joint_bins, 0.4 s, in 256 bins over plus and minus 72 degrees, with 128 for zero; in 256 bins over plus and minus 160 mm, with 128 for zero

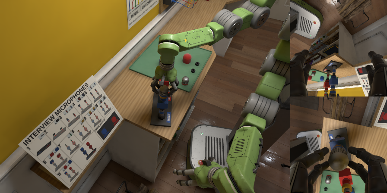R joints -43 20 60 18 139 121 -173, 473 170 229, 0 -1 -100, 100 -9 0, 42, tips 18 -29 147, 18 29 147, -18 29 146, -18 -29 146. L joints 69 -4 49 57 132 165 -103, 305 503 179, 26 -43 -87, 85 52 0, 126, tips 18 74 147, 18 -74 147, -18 -74 147, -18 74 147. Torso joints 845. Base. Camera 435 830 946, 12 -64 -76, -98 -20 0

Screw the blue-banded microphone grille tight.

128 128 128 128 128 128 128 67 128 133 127 128 124 128 128 125 128 128 132 128 128 128 128 128 128 128 128 255 128 128 128 128 128 128 128 128 128 128 128 128 128 128 128 128
